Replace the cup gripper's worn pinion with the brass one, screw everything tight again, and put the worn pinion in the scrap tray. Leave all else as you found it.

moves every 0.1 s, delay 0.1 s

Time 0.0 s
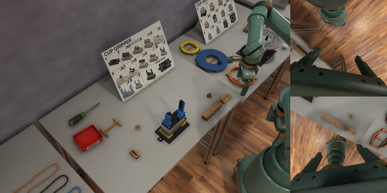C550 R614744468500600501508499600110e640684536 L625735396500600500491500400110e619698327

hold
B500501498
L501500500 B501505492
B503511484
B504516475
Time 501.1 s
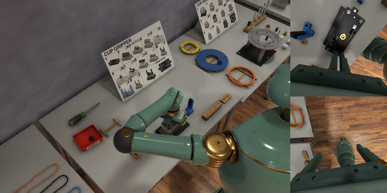C550 R687741464501600499582499442110e747705427 L527775428499600500583501444008e481712374

L501499501500554500500
L501499501500555500500
L501500501500553500500
L501500501500554500500e499493500
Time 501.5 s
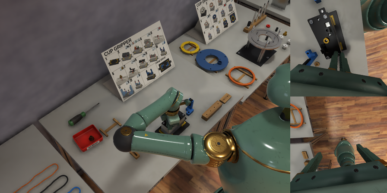C550 R687741464501600499582499442110e747705427 L527775429499600500514500401008e481711374

L501500500500554499500
L501500500500554499500
L501499500500550500500
L501499499500531500500
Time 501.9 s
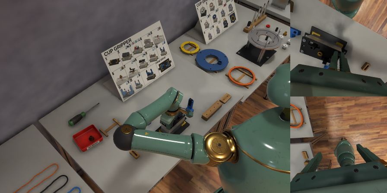C550 R688741464501600499582499442110e747705427 L527775429500600500436500423008e482709374

hold
L501499499500501500500
hold
L500499499500496500514
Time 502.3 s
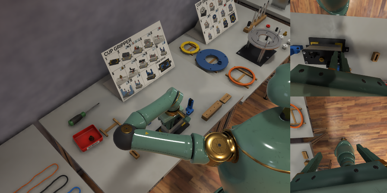C550 R688741464501600499582499442110e747705427 L527775430500600500418500443008e482708374

L500500500500477500506
L500500500500457500500
L500500500500447500500
L500499500501446500500
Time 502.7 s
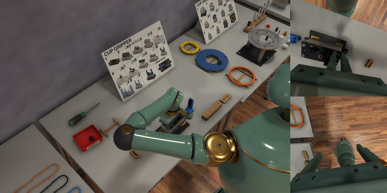C550 R688741464500600499582499442110e747705427 L527775429500600500442500418014e482709374

L501499499501446500500e500501499
L501500499500447499500
L500500499500446499500
L499500499500446500500
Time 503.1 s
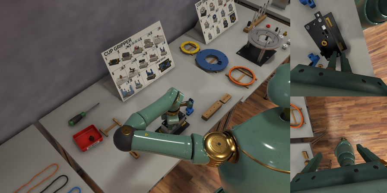C550 R688741464500600499582499442110e747705427 L527775429500600500521500402014e481710374

L500500500500446500500
L500500500500447500500
L500499500500446500500e500501500
L500499499500446500500
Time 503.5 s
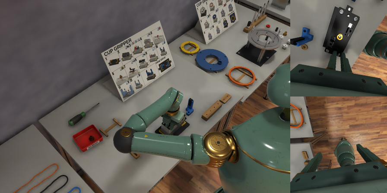C550 R688741464500600499582499442110e747705427 L527775429500600500587500450014e481713374

L501499500500447500500
L501500500500446500500
L500500500500446500500
L500500500500446500500
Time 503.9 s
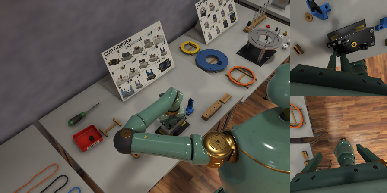C550 R688741464500600499582499442110e747705427 L528775429500600500595500530014e481714374

L500500500500447500500e500500500
L500500499500446500500
L500499499500447500500
L500500500500446500500
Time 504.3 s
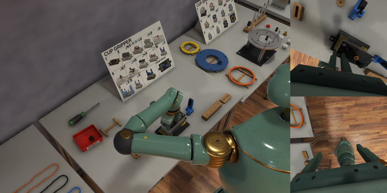C550 R688741464500600499582499442110e747704427 L528775429500600500542500591014e481715373

L500500500500446500500
L500500500500449500500
L500499500500469500500
L500499500500493500486
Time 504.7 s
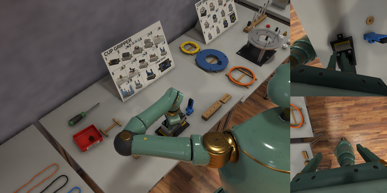C550 R688741464500600499582499442110e747704427 L528775430500600500463500593014e481717373

L500500500500520500500
L500500499500540500500
L500500500500549500500e500494501
L500500500500549500500
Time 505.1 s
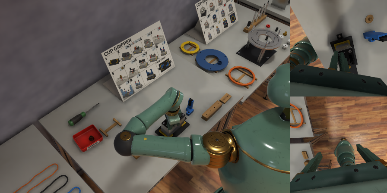C550 R688741464500600499582499442110e747704427 L528775430500600500485500599008e481716373

L500500500500549500500
L500500500500549500500
L500500500500549500500
L500500500501549500500
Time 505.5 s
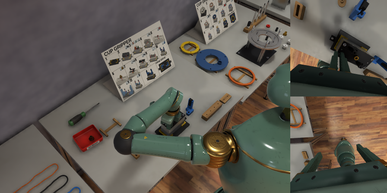C550 R688741464500600499582499442110e747705427 L528775429500600500557500582008e481715374

L501500500501549500500
L501500500500548500500e499494500
L500500500500549500500
L500500500500550500500
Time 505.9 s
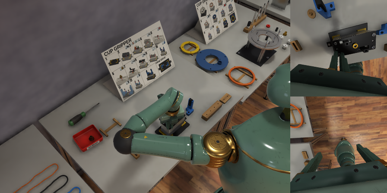C550 R687741464501600499582499442110e747705427 L528775429500600500598500521008e481713374

L500500500500549500500
L501500500500549500500
L501500500500549500500
L501500500500549500500
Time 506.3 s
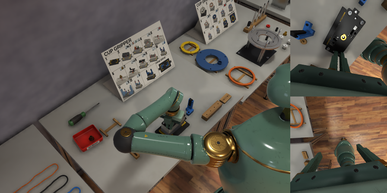C550 R688741464501600499582499442110e747705427 L527775429499600500585500448008e481712374

L501500500500549500500
L501500500500549499500e500493500
L501500500500549499500
L500500500500546500500
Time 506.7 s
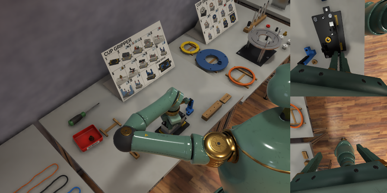C550 R688741464501600499582499442110e747705427 L527775429500600500526500404008e481710374

L500500500500528500500
L500500500500509500500
hold
hold
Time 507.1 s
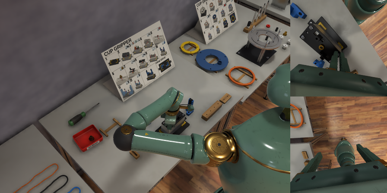C550 R688741464500600499582499442110e747705427 L527775429500600500482500402008e482709374

hold
L500500500500522500500
L500500500500544500500
L500500500500550500500
L500500500500547500500
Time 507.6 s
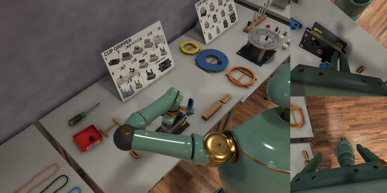C550 R688741464500600499582499442110e747705427 L527775429500600500451500413008e482709374

L500500500500529500500
hold
hold
hold
